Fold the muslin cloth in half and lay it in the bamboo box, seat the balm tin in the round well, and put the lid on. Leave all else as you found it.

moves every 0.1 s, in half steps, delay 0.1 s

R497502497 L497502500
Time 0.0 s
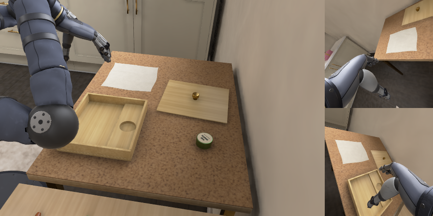C537 R449585416501600499587500549096t515488623i521606624m504606625r487607622l472604602e446582341 L406596493500600501413501451096t515512623i521394624m504394625r487393622l472396602e341593531

L497500497 E490504
R495500503 E465512
L493500499 E434523
E411531
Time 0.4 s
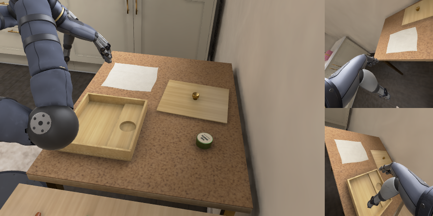C537 R449585416501600499587500549096t515488623i521606624m504606625r487607622l472604602e446583341 L406596493500600501413500451096t515512623i521394624m504394625r487393622l472396602e341593531

E409532
E428525
hold
hold
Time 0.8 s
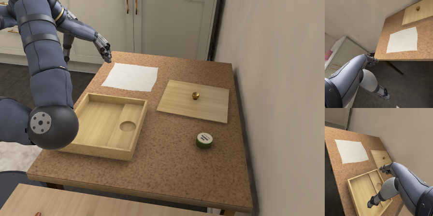C537 R449585416500600499587500549096t515488623i521606624m504606625r487607622l472604602e446583341 L406596493500600501413500451096t515512623i521394624m504394625r487393622l472396602e340593531

L499500498
hold
R495500497
hold
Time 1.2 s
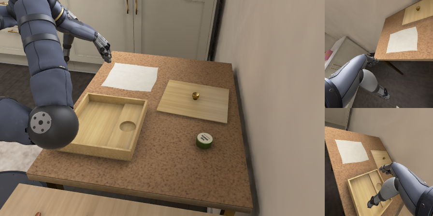C537 R449585416501600499587500549096t515488623i521606624m504606625r487607622l472604602e446583341 L406596493500600501413500451096t515512623i521394624m504394625r487393622l472396602e340593531

hold
R496498501 L497500497 B500500497
B500500485
B500500468
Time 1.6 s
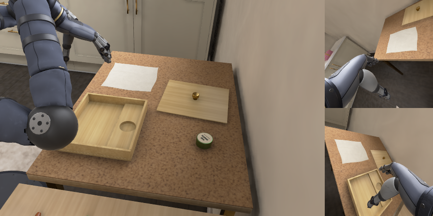C537 R449585415501600499588500548096t515488623i521606624m504606625r487607622l472604602e446583341 L406596493500600501413500451096t515512623i521394624m504394625r487393622l472396602e340593531

L500500492 B500500452
R497502493 B500500441
B500501435
L496498498 B501501434
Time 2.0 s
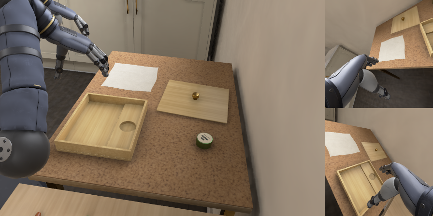C537 R450585395500600499594500534096t515488623i521606624m504606625r487607622l472604602e437583324 L420596478500600501406500465096t515512623i521394624m504394625r487393622l472396602e358593527

R494498502 B501501438
B501501447
B501501460
L494500503 B501500477
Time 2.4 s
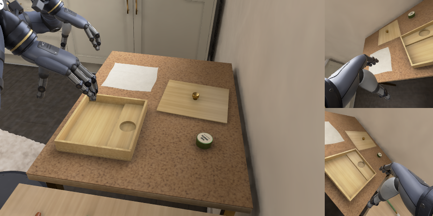C537 R448585372500600499599500517096t515488623i521606624m504606625r487607622l472604602e422583304 L433596460500600501402500482096t515512623i521394624m504394625r487393622l472396602e382593518

R495500507
R497500508 L495500505
hold
hold
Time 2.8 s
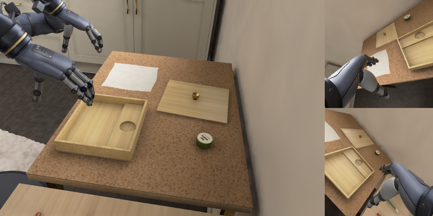C537 R448585370500600499599500515096t515488623i521606624m504606625r487607622l472604602e418583300 L434596458500600501401500485096t515512623i521394624m504394625r487393622l472396602e387593516

hold
R496502499 L496502501
L496502502500500500500i499500500m500513500r500505501
Li497500500m500539491r500528499l501515506
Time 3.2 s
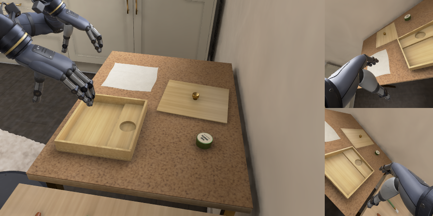C537 R448585370500600499599500515096t515488623i521606624m504606625r487607622l472604602e418583301 L434596458500600501401500484096t515512623i521394624m504394625r487393622l472396602e386593516

Li495500500m501556468r501560477l505546502
Li495500500m502545454r502558452l507563477
Lm502521461r505532448l506546454
Lm501505480r502507469l503516460
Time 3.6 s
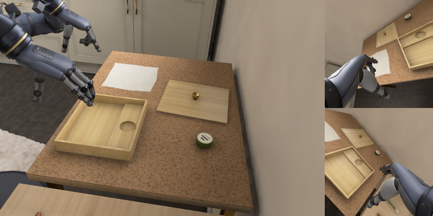C537 R448585370500600499599500515096t515488623i521606624m504606625r487607622l472604602e418583300 L434596458500600501401500484072t515512623i516395624m505454586r490459586l477455593e386593516

Lr500500490l501500482
Lr500500498l500498495
Lr500500499l501500496
Ri499500500m500495500r500499500 Ll501500498
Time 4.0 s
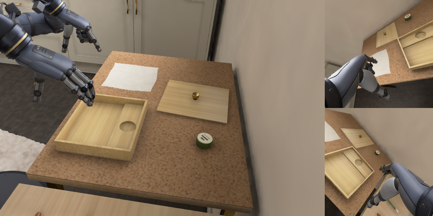C537 R448585370500600499599500515096t515488623i521606624m504606625r487607622l472604602e418583300 L434596458500600501401500484072t515512623i515395624m506456575r490460567l478461562e386593516

Ri497500500m500471496r500482501l500495503 Ll500500498
Ri495500500m501447477r501452490l503467506 Ll500500499
Rm502448460r502438461l507440489
Ri497500500m502470456r502457450l507444460
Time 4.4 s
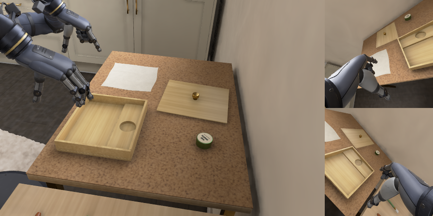C537 R448585370500600499599500515081t515488623i517605624m505562611r488570617l474581609e418583300 L434596458500600501401500484072t515512623i515395624m506456575r490460567l479461560e386593516

Rr501484459l502472455
Rm500499489l501496470
Rm500500497r501500494l500501492
Rr501500498l501500498
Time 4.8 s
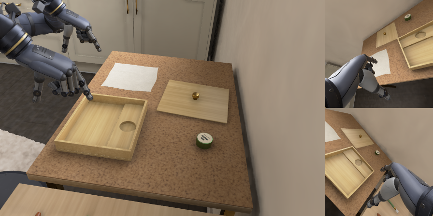C537 R448585370500600499599500515072t515488623i515605624m506544575r490540568l478539562e418583300 L434596458500600501401500484072t515512623i515395624m506456575r490460567l479461560e386593516

Rr500500498l501500498
hold
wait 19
R500500516t500505501i500490501e508496513 L501500506t500495502i500511502
R504502534502502500500t500512501i500484501e510484519 L508500515498502500500t500488502i500517502e487500512
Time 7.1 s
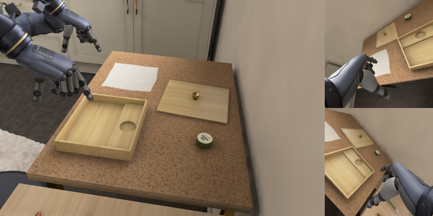C537 R448585370500600499599500515072t515488623i515605624m506544575r490540566l479539560e418583300 L435596458500600501401500485071t515512623i515395624m506456575r490460567l479461560e386593516

R506502548504504499500t500512501i500485501e513476525 L513500523496504499500t500489501i500515501e476490521
R507502556504504499500t500513500i500487500e514470530 L513500527496506499500t500488500i500511500e473488522
R510504563506504499500t500512500i500488500e517466538 L516502530494506501500t500491500i500511500e475494523
R513506569506504499500t500513500i500495500e518464544 L520504534492506499500t500489500i500509500e478504517
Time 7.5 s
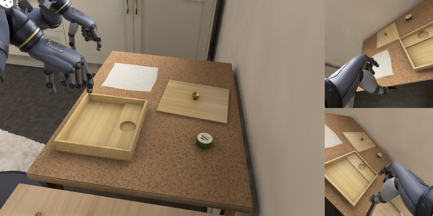C537 R450586381500600501599500512046t515504624i515584625m506544575r490540566l479539560e420576304 L438596463500600499401500488047t515497625i515414626m506456575r490460567l479461560e380591521

R514508577506504499500t500506500e518464550 L525506537492506499500t500489500i500505500e483514512
R515508583508504499500t500508500i500491500m500499499r500500499l500500499e522476560 L527506541494508499500t500499500i500503500
R515510585510506499500t500501500i500497500r500501500e529502573 L526506543494508499500t500489499i501515498m500500498r500499498l500500498
R517514587510506499500e530514581 L527508541492508499500t500498500i500501500m500500499r500500499l501500500
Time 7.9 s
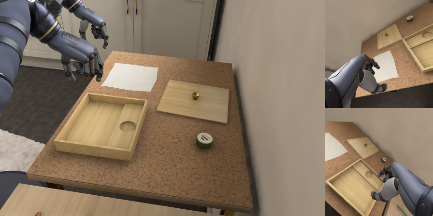C537 R454587398501600506600499509031t515514624i515576625m506544574r490540565l479539560e423566314 L444598472500600494400499493034t515489625i515423626m506456575r490460567l479461560e373591526

R517520587508506499500t500501500r500500501e526516581 L529512541490510499500t500497500
R517522587508506499500m500500501e522518580 L530512543490510499500m500500501l500500501
R517524587510506499500e518522578 L530512543492510499500e515524488
R517528583510506499500e514524577 L531514540492510497500e520524485
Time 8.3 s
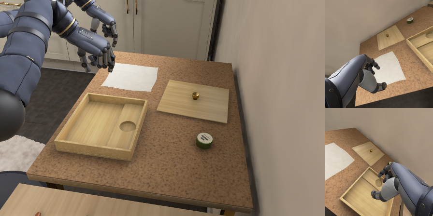C537 R459591418501599512600498504030t515515624i515578625m506543574r490540566l479539559e427567331 L452600481499599487400499501030t515484625i515423626m506456574r490460566l479461559e368594529

R516528581510508499500e510526575 L531516536490510497500e524522483
R516530577510508499500e507528574 L529516535490510499500e528518482
R513532571510506499500e504530566 L528520533492510499500
R512532565510506499500e502532562 L528520531492510499500
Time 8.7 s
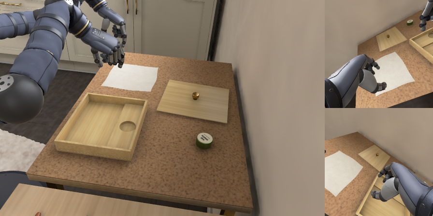C537 R463598436502598519600498498030t515516624i515578625m506543575r490540566l479539559e429570346 L459603489498598480400500509030t515484625i515423626m506456574r490460566l479461560e368597528

R512532559510508499500e499532557 L528520527490510499500
R509534553510508499500e497530553 L525522523490510499500
R508534547508506499500e494526551 L523522519494506499500
R508534543e493520543 L522524517496504499500
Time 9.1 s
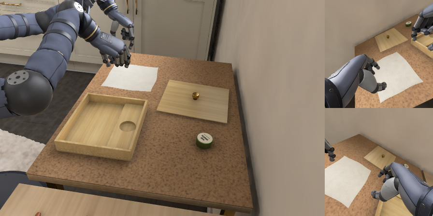C537 R466605450504597525600498492030t515516624i515578625m506543575r490540566l479539559e429574358 L465608495496596474401501517030t515484625i515423626m506456574r490460566l479461560e370599527

R507536537504500499500e493508541 L520526514
R504540534502500500500e491510541 L516532512
R504538530e491524543 L513538510
R504538528 L513536510
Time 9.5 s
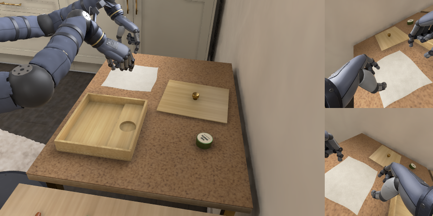C537 R469613458504596527600498492030t515516624i515578625m506543575r490540566l479539559e427575365 L470614498496596472402501518030t515484625i515423626m506456574r490460566l479461560e372602525

R501540522 L511536509
R500538518 L509534507
R498534514 L506530503
R499528510 L504526503
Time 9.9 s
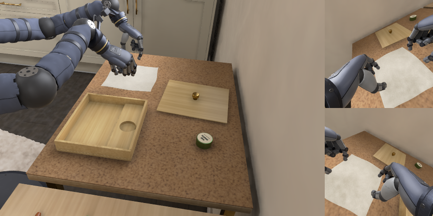C537 R470622463504596527600498492030t515516624i515578625m506543575r490540566l479539559e426579371 L474622500496596472402501518030t515484625i515423626m506456574r490460566l479461560e373604524

R499524506 L502520504
R499518504 L500516502
R496510502
L498502500
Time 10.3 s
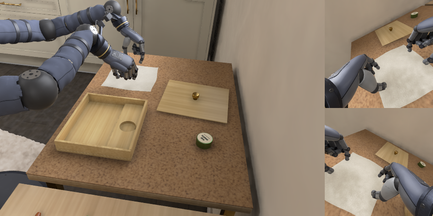C537 R470626465504596527600498492030t515516624i515578625m506543575r490540566l479539559e425582373 L475626501496596472402501518030t515484625i515423626m506456574r490460566l479461560e373606523

hold
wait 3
R494500497 L494500499
hold
R494500497
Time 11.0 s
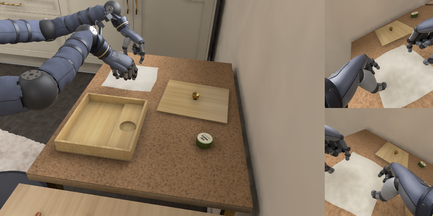C537 R470626465504596527600498492030t515516624i515578625m506543575r490540566l479539559e425583373 L475626501496596473402501518030t515484625i515423626m506456574r490460566l479461560e373606523

hold
R496502499
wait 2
R496504499 L496504501
R496508499 L498508500
R498512498 L498512500
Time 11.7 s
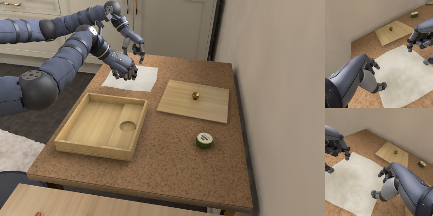C537 R470627465504596527600498492030t515516624i515578625m506543575r490540566l479539559e425583373 L475627501496596473402501518030t515484625i515423626m506456574r490460566l479461560e373607523

R498514498 L498514500
R498514498 L498514500
R498514500 L498514500
R498514500 L498514500
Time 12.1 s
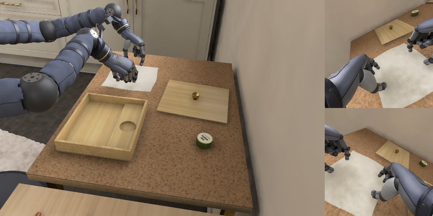C537 R471629465504596527600498492030t515516624i515578625m506543575r490540566l479539559e426585373 L475629501496596473402501518030t515484625i515423626m506456574r490460566l479461560e373608523

R498514498 L498514500
R498512498 L500512498
R498510498 L498510498
R498508498 L498508498
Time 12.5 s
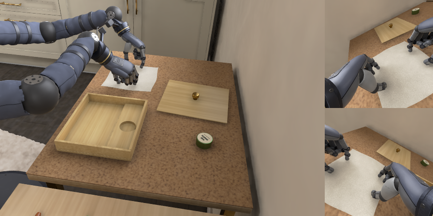C537 R471632465504596527600498492030t515516624i515578625m506543575r490540566l479539559e425586373 L476632501496596472402501518030t515484625i515423626m506456574r490460566l479461560e373609523

L496506501
hold
hold
Rt500505500i500495500 Lt499493500i500505500
R496506499
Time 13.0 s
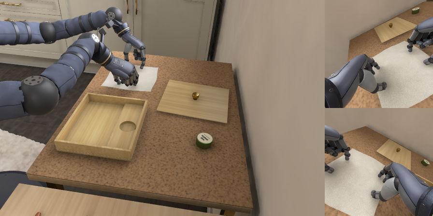C537 R471633465504596527600498492030t516516624i515578625m506543575r490540566l479539559e425587373 L476633501496596473402501518029t516484625i515423626m506456574r490460566l479461560e373609522

Ri500495500 Li500506500
Rt500505500i500495500 Lt499494500i500506500
Ri500495500 L500506500t500493500i500506500
Rt500505500i500495500 Li500506499
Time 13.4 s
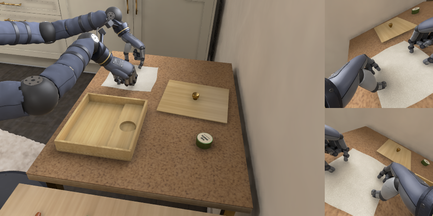C537 R471633465504596527600498492025t516518625i515571625m506543575r490540566l479539559e425587373 L476633501496596473402501518023t516481625i515430626m506456574r490460566l479461560e373609522

Rt500506500i500495500 Lt499492499i500506500
Ri500495500 Lt499491499i500505500
Rt500507500i500495500 Lt499491499i500504500
Rt499508499i500495500 Li500506500
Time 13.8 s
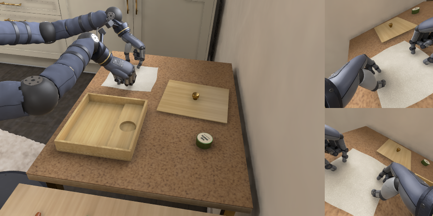C537 R471633465503596527600499492021t516518625i516565626m506543575r490540566l479539559e425587373 L476633501496596473402501518014t516476625i515437626m506456574r490460566l479461560e373609522

Rt499509499i500494500 Lt499493499
Rt499509499i500494500 Lt499493499i500505500
Ri500494500 Li501506500
Rt500508499i501494500 Lt500494500i501506500
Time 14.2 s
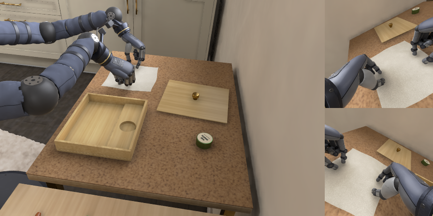C537 R471633465503596527600499492013t516523625i516558626m506543575r490540566l479539559e425587373 L476633501496596473402501518006t515471625i516443626m506456574r490460566l479461560e373609522

Rt500508500i501494500 Lt500494499i501506499
Rt499508499i501494499 Lt500493499i501507498
Rt499508499i501494498 Lt500492499
Rt499509499i500495498
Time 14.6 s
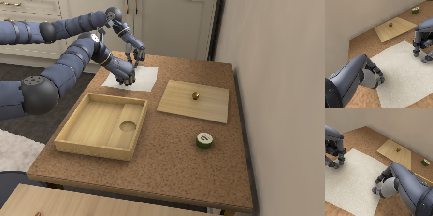C537 R471633465504596527600499492005t516527625i517551625m506543575r490540566l479539559e425587373 L476633501496596473402501518000t516467625i517451625m506456574r490460566l479461560e373609522

Rt499508499 Lt499494500
R500506498t499508499i500500501 Lt499493500
Rt500508499 Lt499493499
Rt500507499 Lt499490499
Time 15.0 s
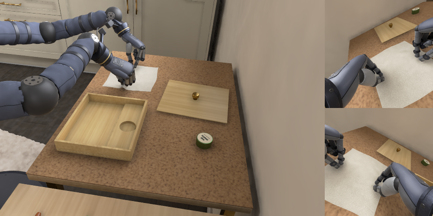C537 R471633465504596527600498492000t515533625i517548624m506543575r490540566l479539559e425587373 L476633501496596473402501518000t516464626i517451625m506456574r490460566l479461560e373609522

Rt499507500i500499500 Lt499490499i499497501
Ri499503501 Lt499490499
Rt499507500 Lt500491497i501503499
Rt500509499 Lt501487496i502511497m500500498r500499498l500500498
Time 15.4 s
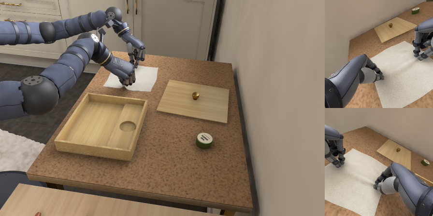C537 R471633465504596527600498492000t515537626i517551625m506543575r490540566l479539559e425587373 L476633501496596473402501518000t515460626i516447626m506456574r490460566l479461560e373609522

Rt500510499 Lt501484495i503514495m500500497r500500497l501500497
Rt500508498i501496499 Li502513495m500500497r500500497
R500508498t500511496i501491497m500500498r500500498l500500499 Lt500483495i501513495m500500497r500500497l501499497
Rt500516495i502486495m500500497r500500497l501500497 Lt501482495i501513495m500500497r500500497
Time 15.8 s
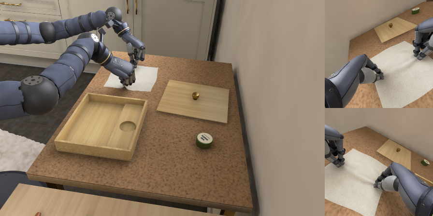C537 R471633465504596527600498492000t516539626i517551626m506543575r490540566l479539559e425587373 L476633501496596473402502518000t515460626i518450625m506456571r490460563l479461557e373609522

Rm500500497r500500497 Lm500500497r500500497l500500498
Rm500500497r500500497l501501497 Lm500500497r500500497l500500498
R500508498m500500497r500500497 Lm500500497l500500498
Rt501518495i503487495m500500497r500500497l500500498 Lm500500497r499499498l500499498
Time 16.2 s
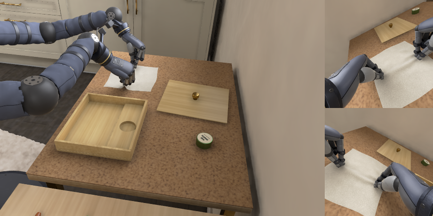C537 R471633465504596527600498492000t515540626i517549625m506543571r490540562l479540556e425587373 L476633501496596473402502518000t515459626i521451625m506456568r491460559l479460554e373609522

Rm500500497r500500497l500500498 Lm500500497r499499498l500499498
Rm500500497l500500498 Lm500500497
Ri496490495m500500497r500501497l500501498 Lr500499499l500499499
Ri495491496m500500497l500501498 Lm500499498l500499499
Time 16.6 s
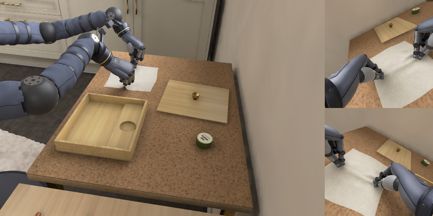C537 R471633465504596527600498492000t515541626i524546624m506544567r490540559l479540553e425587373 L476633501496596473402502518000t515459626i521451625m506456564r490459557l478459552e373609522

Rm500500497 Lr500498499
Rt502517495i500487495m500500497r500501499l500501499
Ri501487495m500501498
Rr499501499
Rr499501499
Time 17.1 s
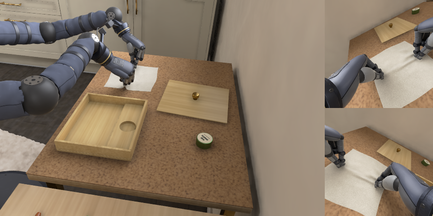C537 R471633466504596527600498492000t513541626i517549625m506545563r490542557l478542551e425587373 L476633501496596472402502518000t516459626i521451625m506455563r490457556l478458551e373609522

Rr500501499
Rr500501499
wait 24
Rt503511497i501494498m500500501r500500501l500500501 Lt500489497i498508497m500501501r500500501l500501501
R498508496498500502500t502493500i499511502m500498504r500500503l501498503 Lt500507500i497494501m500501505r500503503
Rt502477499i498527501m500500506r500498508l501497505 L498506498500500502500t500521499i496475501m500500508r500502506l501502505
R498510496500500502500t502475499m500498508r500498505l500499504 Lt500527498i498473501m500499507l501502507
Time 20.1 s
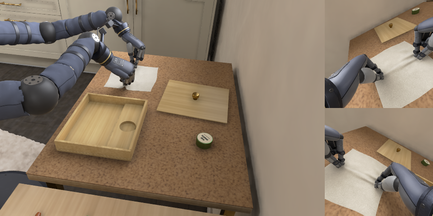C537 R471633465503596527600499492000t514539626i517553626m506544566r490542558l478540553e425587373 L476633501496596473402502518000t515461626i518448626m506456566r490459558l478459552e373609522

R496508501t501474498i499522498m500500506r500499503l500499503 Lt500527498i497476499m500500506r500500503
Rt500477497i499516498m500499504r500500502 Lt499523497i497485498m500500502r500500502l500500504
R492506501t499481497i499511498m500501502l501500502 Lt499515497i497490498m500501503r500500502
Rt499487498i499508499r500500502l501500502 Lt499502500i498492498r500500502
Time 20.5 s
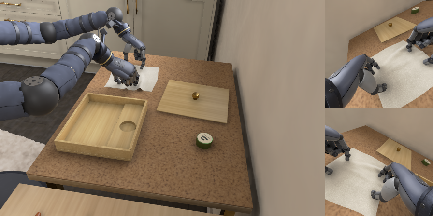C537 R471633465503596527600500492035t516511623i515580625m506543573r490541563l478539557e425587373 L476633501495596473402501518037t515491623i515422625m506455573r490460563l478461559e374609522

Rt499495500i500502500r500500502l500500502 L498504500500500502500t500495502i499494499r500500502
R498504498t500514502i501488500m500500499r500500501l500500501 L498504500t500493502r500500502
R498506498t501529499i502475497m500500497r500500498l500501498 L498506500t500497501i501502501
R498508498t502541494i503466492r500500497l501501497 L500508500t499496500i501504501
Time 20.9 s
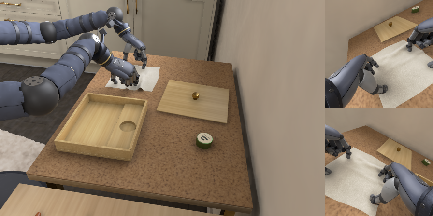C537 R471633465503596528600500492039t515506623i516576624m506544573r490541565l478539559e425587373 L476633501494596473402499518041t515492624i514415624m506456575r490460565l478461560e374609522

R502510498i503476493m500500497r500500497 L500510498i501504501
Rt500485502i498522504m500500502r500500502l500500502 Lt499496500
Rt498474505i497530507r500500502l500499503
R494502499500500502500t498473505m500500503r500500502
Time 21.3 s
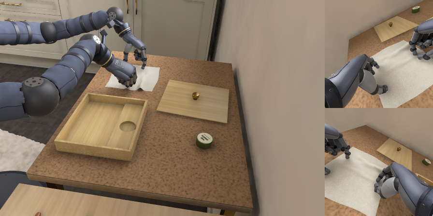C537 R472634465503596528600499492008t517531621i517563623m506544572r490541564l479539558e425588373 L476633501495596473402500518040t516493624i515418625m506456575r490460566l478461560e374609522

Rt498482502i499514501r500500502 Lt499495500
Rt498487501i499510501m500500501 Lt500499500
Rt497488500i499508500 Lt500488499i501512499m500500498r500500499l501500499
Lt501477498i502522497m500500497r500500497l501500497
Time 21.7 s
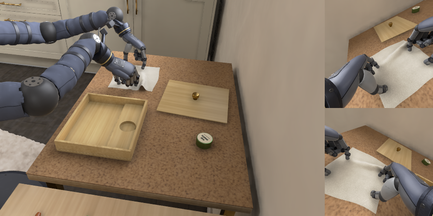C537 R472633465502596528600500492035t516513625i515581626m506544574r490541566l479539559e425587373 L476633501495596473402500518040t516492624i515418625m506456575r490460566l478461560e374609522

Lt501471496i503527495m500500497
Lt501476496i502516496m500500497r500500497
Rt497495500i500501500 Lt499488498i500505500m500500497r500500497l500500498
Rt497496500i501500500 L498506500t499499500i499498502m500500497l500500498
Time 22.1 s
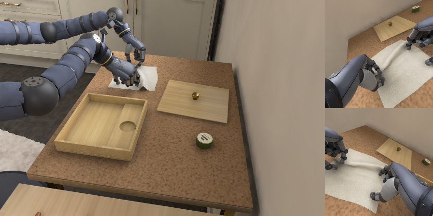C537 R472633465502596528600500492039t516510625i514584625m506544574r490541566l479539559e425587373 L476634501494596473402499518002t517467621i518444621m506456570r490460562l479460557e374609522

Ri500499500 Lt499501501m500500497r500500497l500500498
Rt496497499i500498500 Lt498502502i499498502m500500497l501499498
R492510501t496498499 Lt498504502i499497502m500500497r500499498l500499498
R490510501t496499500i500497501 L496506501m500500499
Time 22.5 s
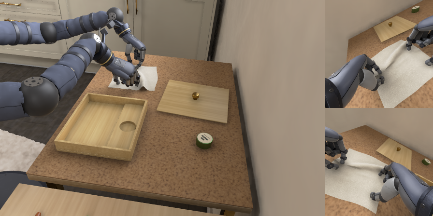C537 R472633465502596528600500491039t516510624i515584625m506544574r490541566l479539559e425587373 L476634501495596473402500519002t517466622i517443623m506456566r490460559l479460554e374609522

R488510502t496500500 L494506501t498503501m500500501r500499501l500500501
R486510502i500495500 L492506501t498504501m500500503r500500502l500501502
R484510502t497500500i501493500e494508517 L492506501i499497501m500500504r500500503l500501503
R482510502t497499500e496506515 L492506501i499497501r500500503
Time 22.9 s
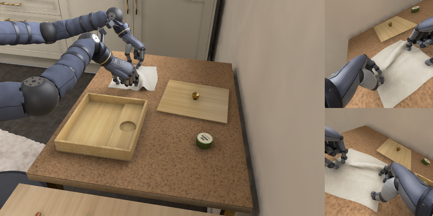C537 R471633465503596528600500491036t515513624i515583626m506544574r490541566l479539559e425587373 L476633501495596473402500519003t516467623i516442624m506456568r490459560l478460555e374609522

R480510503i501495499 L490506501t499504501m500500503l501500502e526504483
R480510503 L490506501r500500502
R482508504t497494501 L492506503t500503501m500500502l500500501
R482508502t498492501i499502501 L490506501r500501502l500500501
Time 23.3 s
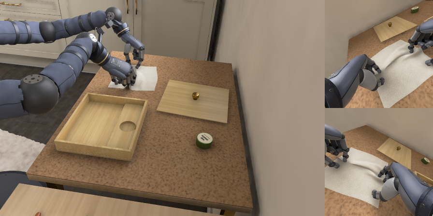C537 R468633465502596528600500491028t514518624i516577625m506544574r490541566l479539559e425586373 L475633501495596473402500519007t515470623i516439625m506456571r490459563l479460557e373608523

R482508502t498490501i499503501 L490506501
R482508502t499489500 L490506503m500500501
Rt499489500 Ll500500501
R488510502t499489500
